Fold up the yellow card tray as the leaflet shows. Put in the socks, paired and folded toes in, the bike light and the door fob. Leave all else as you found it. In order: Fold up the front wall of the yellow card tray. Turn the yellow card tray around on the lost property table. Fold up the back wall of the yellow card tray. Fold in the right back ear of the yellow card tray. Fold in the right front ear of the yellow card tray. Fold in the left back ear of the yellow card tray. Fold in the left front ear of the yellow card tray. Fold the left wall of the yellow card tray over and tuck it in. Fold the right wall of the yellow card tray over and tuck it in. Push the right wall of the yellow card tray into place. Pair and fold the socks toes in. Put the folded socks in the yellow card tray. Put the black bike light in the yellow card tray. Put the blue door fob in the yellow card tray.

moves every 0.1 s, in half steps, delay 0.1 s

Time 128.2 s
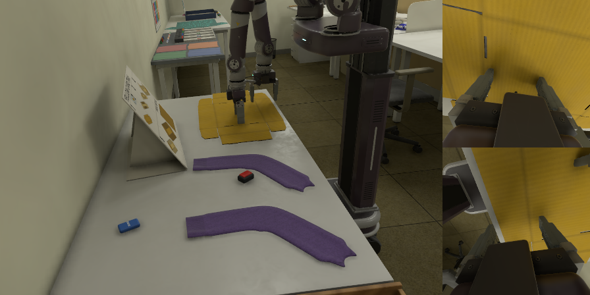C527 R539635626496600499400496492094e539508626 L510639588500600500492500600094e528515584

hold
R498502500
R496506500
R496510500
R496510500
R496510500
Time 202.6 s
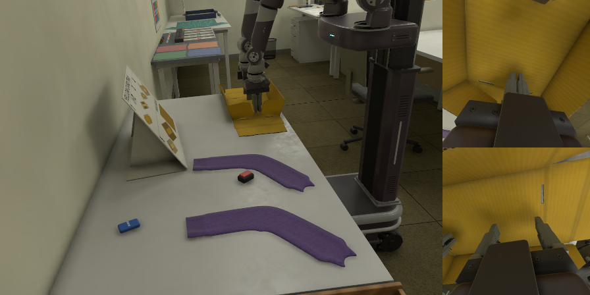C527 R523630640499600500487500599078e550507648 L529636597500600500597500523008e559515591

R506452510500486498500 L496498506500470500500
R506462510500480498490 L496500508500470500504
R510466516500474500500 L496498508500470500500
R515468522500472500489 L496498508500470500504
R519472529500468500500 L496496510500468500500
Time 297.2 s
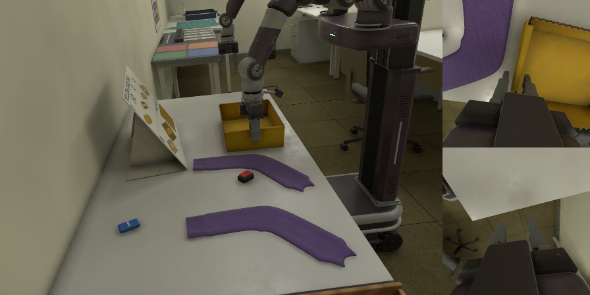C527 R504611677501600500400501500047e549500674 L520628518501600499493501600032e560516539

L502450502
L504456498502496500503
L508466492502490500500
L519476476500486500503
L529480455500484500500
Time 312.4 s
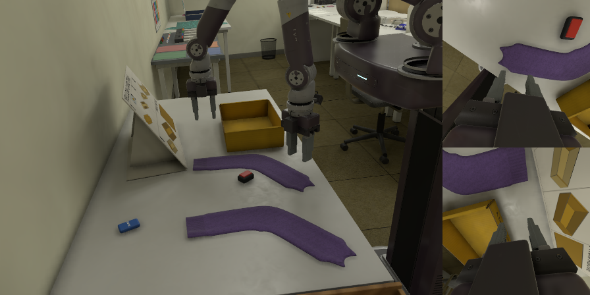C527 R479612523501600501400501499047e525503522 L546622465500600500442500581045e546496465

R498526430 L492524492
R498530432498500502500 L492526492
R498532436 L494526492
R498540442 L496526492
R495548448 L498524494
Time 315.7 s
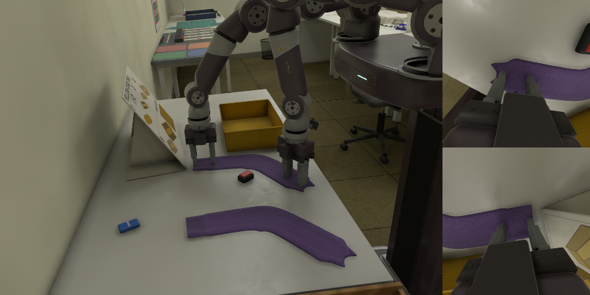C527 R477639498500600500400500499047e522530507 L543639463499600500443499582045e540512465

R504506500 L502506500
hold
hold
R504506500502500500495 L500504500500500500496
R506506500
R508506500500500500496 L500504502500500500496
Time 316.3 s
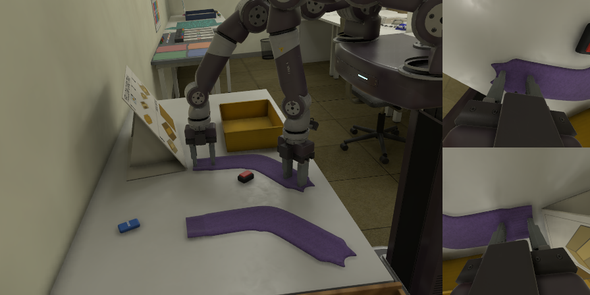C527 R477639497499600500400499499042e522530507 L543639463499600500443499582041e540513465

R510504500 L498504504
R510504500500500498496 L498504504500500500496
R510506500 L498502504
R510506500500500500497 L500502504500500500496
L500504504
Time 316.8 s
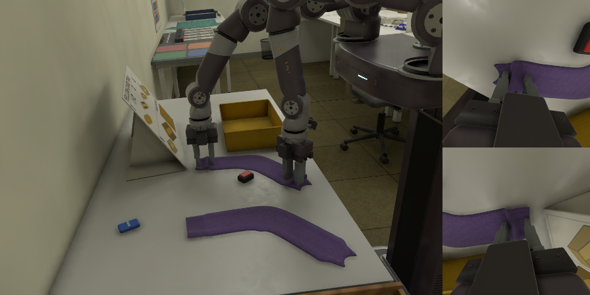C527 R478639497499600500400499499031e522529507 L542639464499600500443500582029e540512466

R510506500500500498495 L500504502500500500497
R512504500 L498504504
R510506502500500500497 L498504504500500500495
R510506502 L498504504
R510506500500500498495 L498502504500500500497
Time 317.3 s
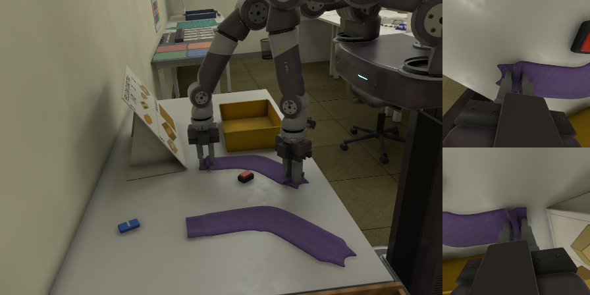C527 R479639497499600500400499499023e522527507 L542639465500600500443500582021e540512466

R510506500 L498504504
R510506500500500498497 L498504504500500500496
hold
R510506500500500500495 L498504502500500500496
R510504500 L498504504
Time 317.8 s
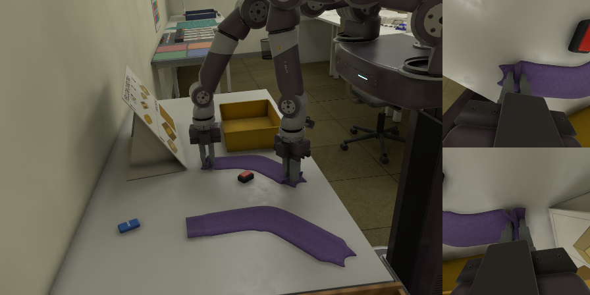C527 R480639497499600500400499499011e522527507 L541639466499600500443500582011e540512467

R510506500502500498497 L498504504500500500497
R510506500 L500504504
R512506502500500498497 L500504502500500500497
L500504502
R508506500 L500504502
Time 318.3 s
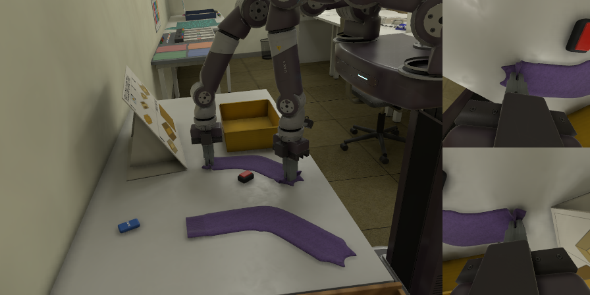C527 R482639498499600500400499499004e522526507 L541639467500600500443500582004e541512467

hold
hold
R506506500500500500490
hold
hold
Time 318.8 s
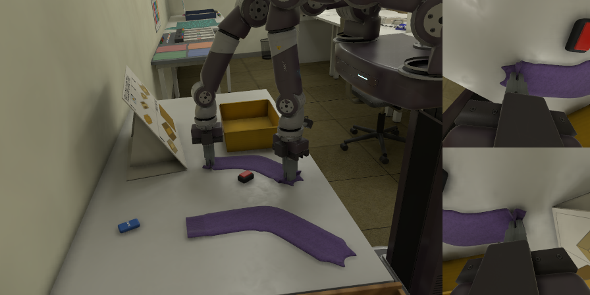C527 R482639497499600500400499499003e522526507 L540639467500600500443500582004e541512467

hold
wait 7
Le488504502
hold
hold
R508494502 L500492502
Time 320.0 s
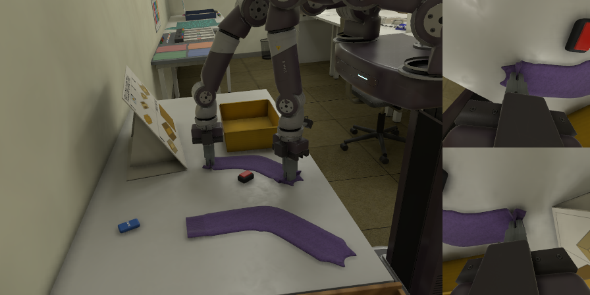C527 R482639497499600500400499499003e522526507 L540639467500600500443500582004e540512467

R508482504 L502480502
R506470504500500498500 L504470502
R506462504 L506464502
R508458502502502498500 L506460506500498498500
R508456502 L508456506
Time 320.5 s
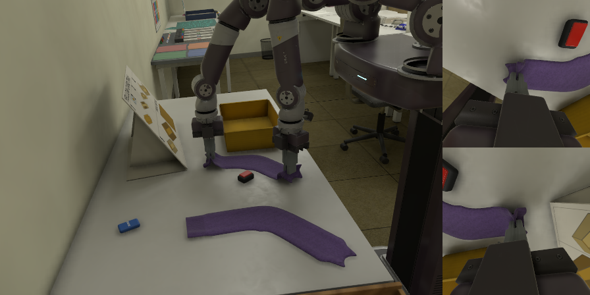C527 R483631499500600500400500500003e523518507 L541631468500600500442500582004e543505467

R506452502 L508454504
R504450504 L506452502
R504450504 L506452502
R506450504 L506452502
R506450504 L508452502
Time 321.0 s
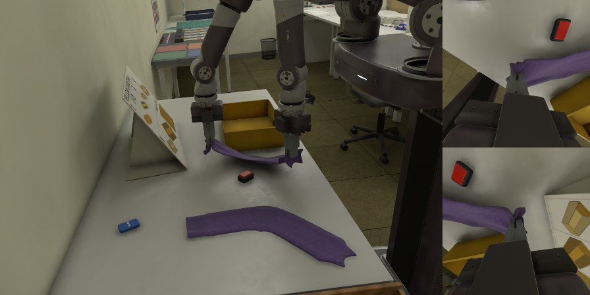C527 R484620499500600501400500500003e525507508 L542619469500600500442500582004e548493466

R506452504 L506452502
R504458502 L504458502
R504464502e506488502 L504464502e508466496
R506468502e506492502 L506466502e508470496
R506466502 L506466502
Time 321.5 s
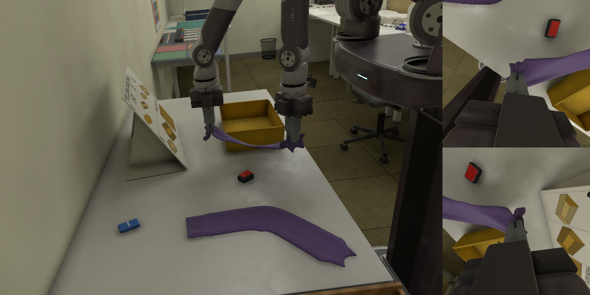C527 R485609500501600501400501500003e529499509 L543609470500600500442500582004e552482465

R508464504 L506466502
R504464502 L504468500
R502472500 L504474500
R502484498 L502484500
hold
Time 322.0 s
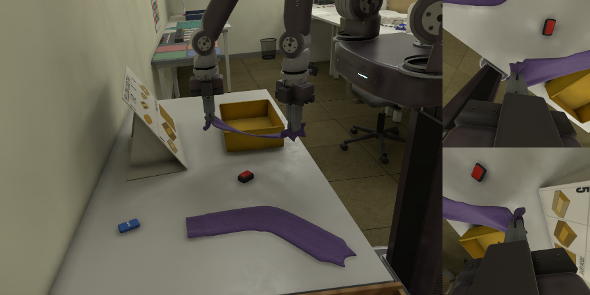C527 R486602501500600501400500500003e531493510 L544602470500600500442500582004e557476462

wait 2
R502498500
hold
B500501500
B500508500
B501520500
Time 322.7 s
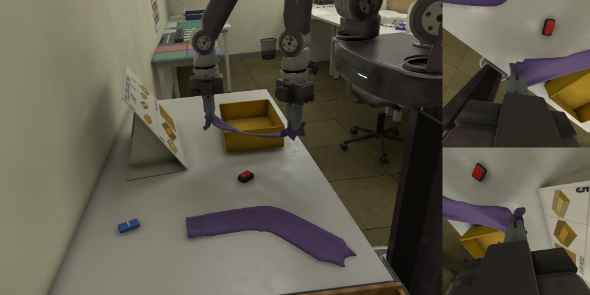C527 R486602500501600500400501500003e531493509 L544602470501600500442500582004e557476461

B501533500
B502545500
B502555500
B502561500
B502564500
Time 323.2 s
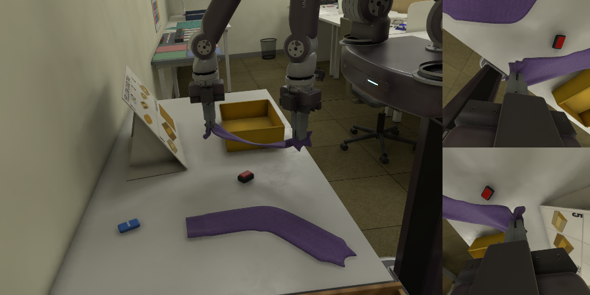C527 R487602479501600501400501500003e532493485 L545602448501600500442500582004e558476437

B503565500
B503562500
B502556500
B501547500
B501535500
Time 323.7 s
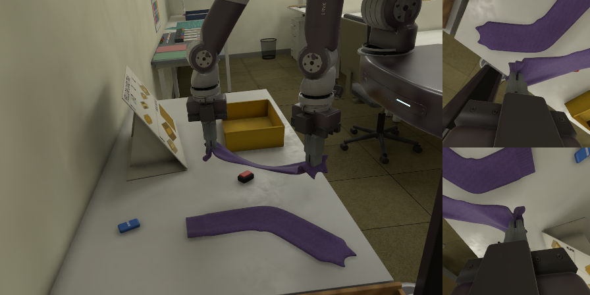C527 R488602447501600501400501500003e534493455 L546602416501600501442500582004e559476407

B501522500
hold
hold
hold
hold
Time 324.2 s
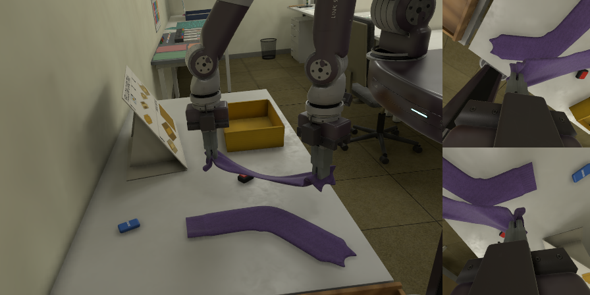C527 R488602440501600500400501500003e534493449 L546602410501600500442500582004e559476401

hold
hold
hold
hold
hold
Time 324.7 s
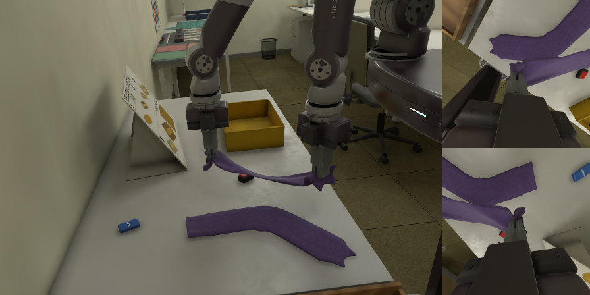C527 R488602440501600501400501500003e534493449 L546602409500600500442500582004e559476401

hold
hold
hold
hold
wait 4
R500506494500498500500 L502508498500498500500
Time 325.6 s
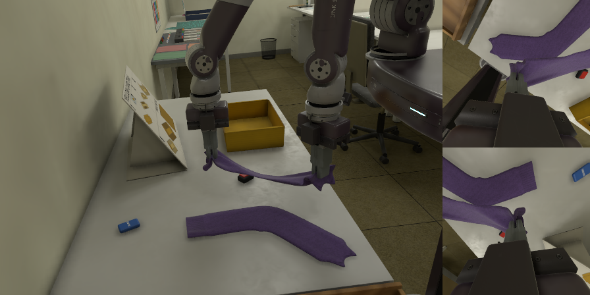C527 R488602440501600501400501500003e534493449 L546602409501600500442500582004e559476401

R500514488500496500500 L504518496500496500500
R498520482500494500500 L504524492500494500500
R495524478500492502500 L504526490500494502500
R495528476500492502500 L506530488500492502500
R495528474500492502500 L506530490500492502500
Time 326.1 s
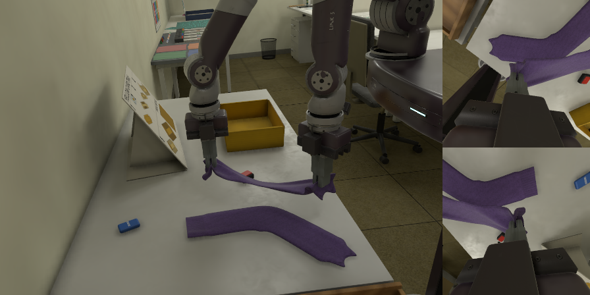C527 R487608435500600501400500494003e532499446 L547608408500600500438500579004e555482403

R497528474498492502500 L506528492500492500500
R497528476498492502500 L506526492500492500500
R497524478500494500500 L506524492500494500500
R498518482500494500500 L504518494500496500500
R500510490 L504510496
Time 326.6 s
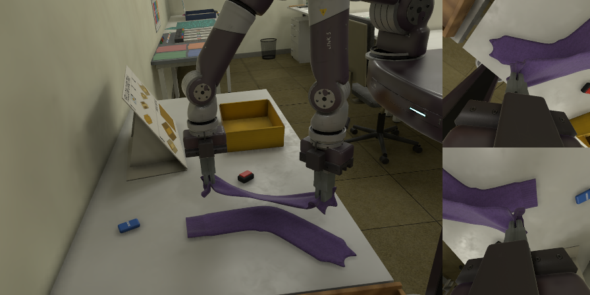C527 R485615429500600501401500488003e530506442 L548615406500600500434500575003e552488404

hold
hold
hold
hold
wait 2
R502506498 L500506500
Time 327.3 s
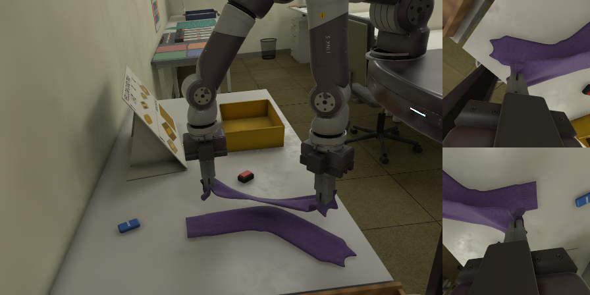C527 R485616429500600500401500488003e530506442 L548616406500600500434500575003e551489404

R502514498 L500514500502498502500
R500520496 L498520498
R498522494 L498524496
R498526490 L496526490
R496526486 L496526486
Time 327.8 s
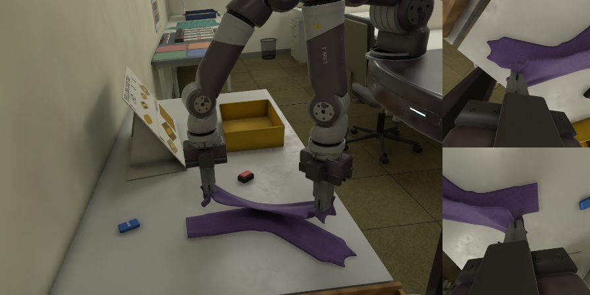C527 R485622428500600500401500488003e529512441 L547622404500600501433499574003e548494404

R496528484 L498526484
R496528484 L496528484
R496528486 L496528484
R496528488 L496530484
R498530488 L496528488
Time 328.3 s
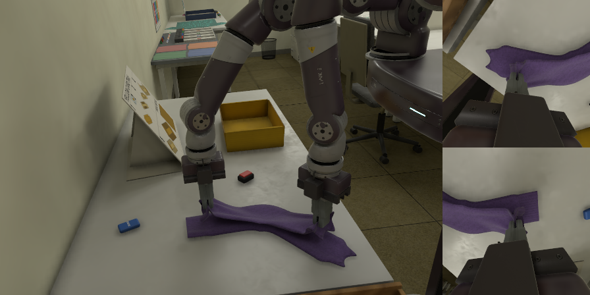C527 R483629424500600500401500488003e528521439 L545629401500600501433499574003e543502402

R500530488 L498528490
R500526490 L500526492
R500524494 L500524494
R500522496 L500522496
R502520496 L500518496
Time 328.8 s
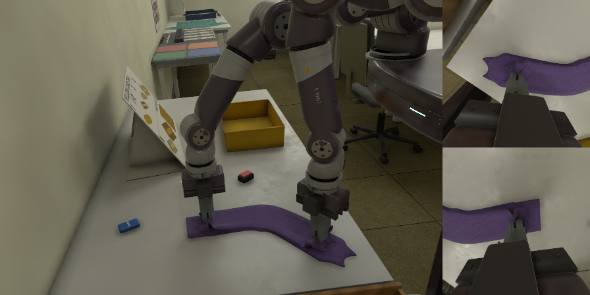C527 R483637422500600500401500488003e528529437 L545636399500600501433499574003e541509401

hold
hold
R502498500 L502498500
hold
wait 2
R502500500 L502502500
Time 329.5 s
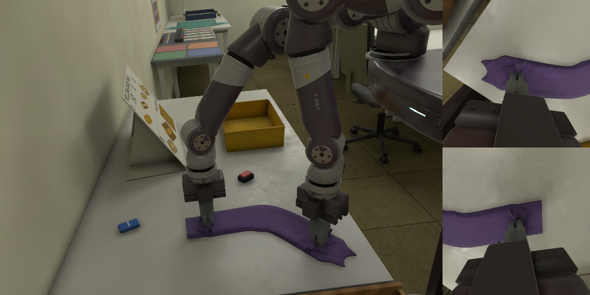C527 R483638422500600500401500488003e528530437 L545638399500600501433499574003e540511401

R502502500 L502506500
hold
R502502500500500500515 L502502500500500500514
R500500500500500500506 L504500498500500500506
R496500500500500500507 L504500496500500500510
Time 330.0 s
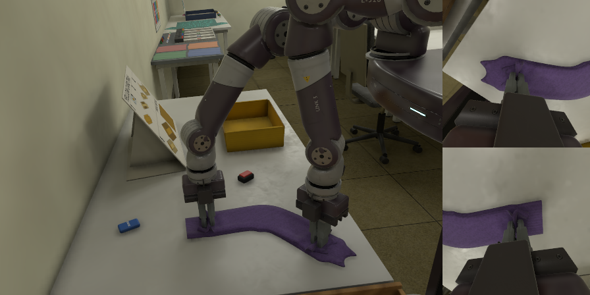C527 R482639422500600500401500488009e528531437 L545639398500600501433499574010e540512401

R496500500 L506500494
R494498498500500500513 L506500494500500500506
R494498498 L508498494
R494500498500500500519 L506498494500500500506
R494500500 L506500494
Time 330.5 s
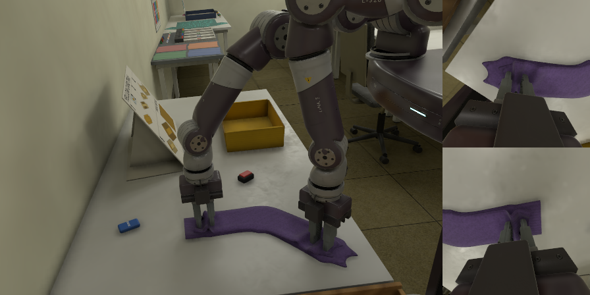C527 R481639421500600500401500488028e528533437 L546639397500600501433499574028e540512400

R494498500500500500507 L506500494500500500506
R494498498 L508500494
R494500498500500502506 L506500494500500500506
R494500500 L506500494
R494500500500500500506 L506500494500500502506
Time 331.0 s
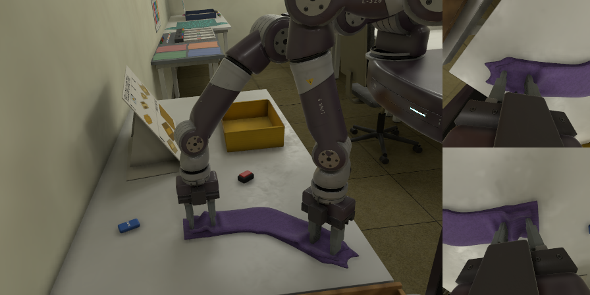C527 R479639421500600500401500488041e528535438 L547639396500600501433499574040e539512399

R494500498 L506500494
R494500498 L506500496
hold
L504500498
hold
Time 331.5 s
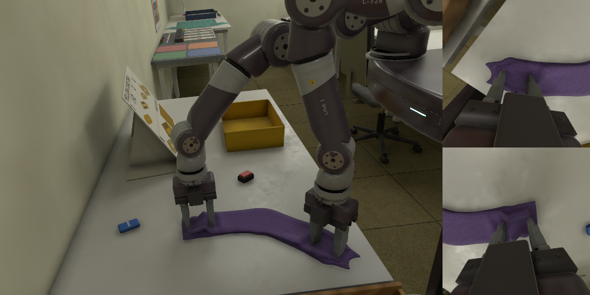C527 R478639421501600500401501488047e528537438 L548639395499600501433499574045e539512398

hold
hold
R502486500500500502500 L502492500498500498500
R502474500 L502484500
R500464500 L504476498500502498500
R500462502 L504474496
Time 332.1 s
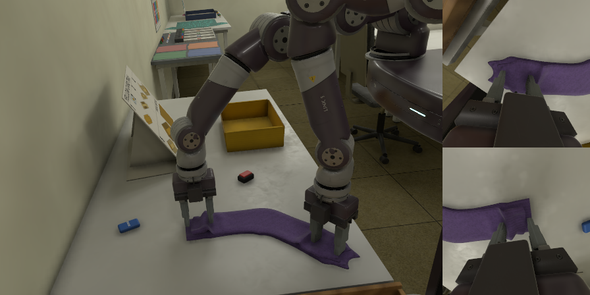C527 R477635421500600500401500488047e528532438 L548636395500600500433500575046e540510398

R498462500 L504476496
R498468500 L506480496
R500482500 L504488496498500500500
hold
R502498500
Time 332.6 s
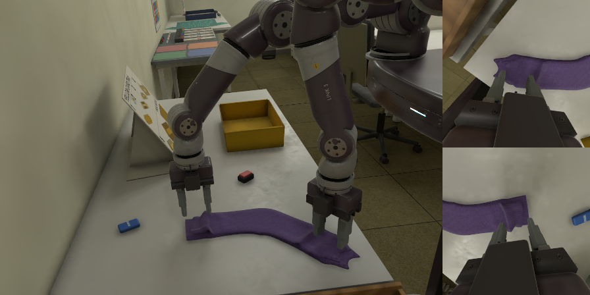C527 R477629421500600500401500488047e527527438 L549632394500600500434501575046e541506397

hold
R506498500 L502496498
R520496499500504500500 L502488494
R538494497500512500504 L502480488
R552492497498516500500 L502474484
R560492498498520500500 L503470480
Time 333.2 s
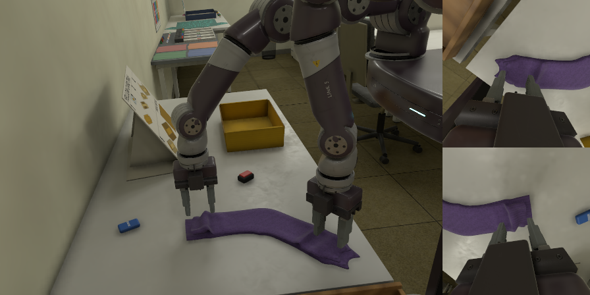C527 R482628420500600500400500493051e529520437 L549629392500600500434501575046e541502395

R568492496500522500500 L499468478
R574494494500524500500 L499470474500498500500
R578498494500524498500 L499470470
R580500494500526498500 L497470466
R586502492500528498500 L497472464
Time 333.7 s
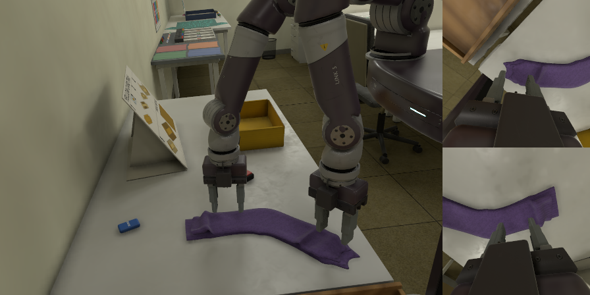C527 R500628419499600500401499514051e534510433 L548622385500600500433500574046e542494386

R590504492500530498500 L495474462
R588506492500530498500 L495476460
R578510492500528498504 L495478460
R564514492500522498500 L495482462
R548518493500516500497 L495484464
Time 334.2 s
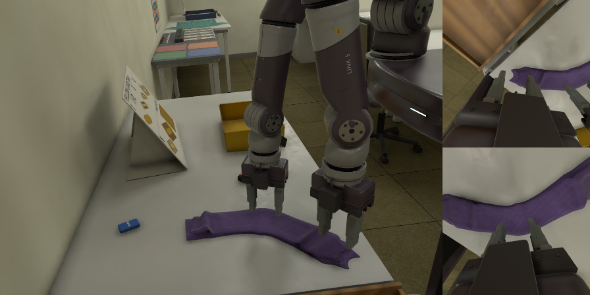C527 R523630416500600500409500541055e541506427 L546615374500600500433500574046e543488374

R534528495500510500500 L495488470
R524536497 L499490476
R512526498 L500494486
R504510500
hold
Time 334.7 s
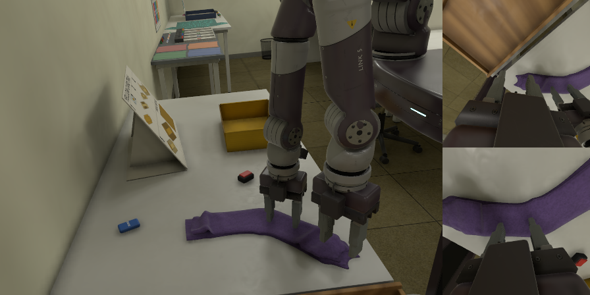C527 R528636415500600500411500545052e541511424 L545613368500600500433500574046e544486368

hold
hold
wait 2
L502500502
hold
hold
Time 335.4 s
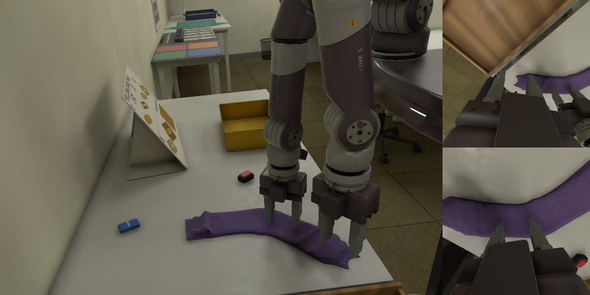C527 R527636415500600500410500545052e541511424 L545613368500600500433500574046e544486369

hold
R502504500
R502512500
R502516502
R502512502
R502506502
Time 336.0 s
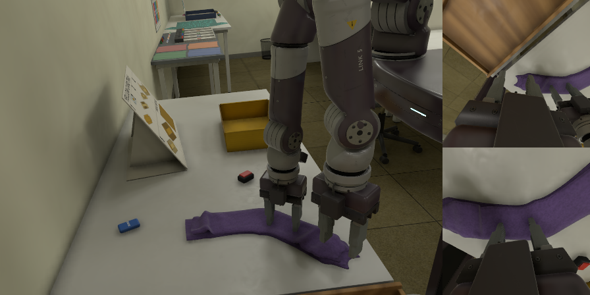C527 R527639415500600500410500544052e541514423 L545613369500600500433500574046e544486369

R502506502
L500498502
R502504502
hold
hold
R502504502500500500496
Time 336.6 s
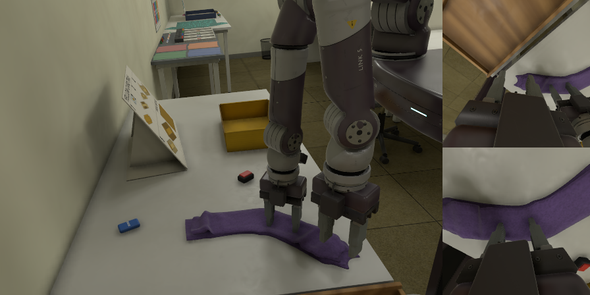C527 R527639415500600500410500544052e541514423 L545613369500600500433500574046e544486369

hold
hold
hold
R502504502500500500495
hold
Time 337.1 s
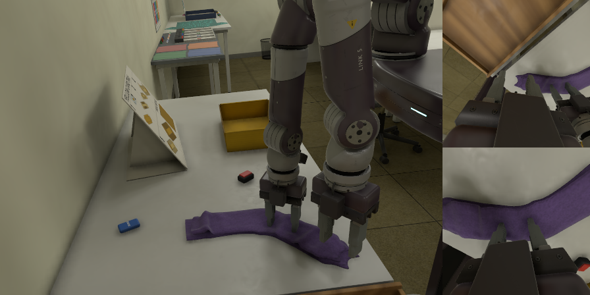C527 R527639415500600500410500544043e541514423 L545613369500600500433500574046e544486369

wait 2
R502506502500500500496
hold
R504504502
hold
R502504502500500500496
